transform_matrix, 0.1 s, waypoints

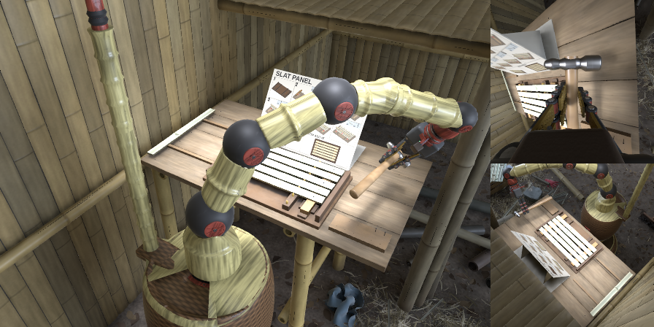R 602 -319 925, 9 55 -83, -15 -81 -56, 22. Base. Camera -522 -485 1713, 66 44 -61, 54 -84 -2
matrix: 0.985 -0.146 0.094 0.602 -0.174 -0.814 0.554 -0.319 -0.004 -0.562 -0.827 0.925; gripper: 0.022
base: 0.000 0.000 0.000

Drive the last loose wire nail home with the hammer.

matrix: 0.997 -0.074 0.038 0.646 -0.082 -0.952 0.293 -0.350 0.015 -0.296 -0.955 0.895; gripper: 0.000
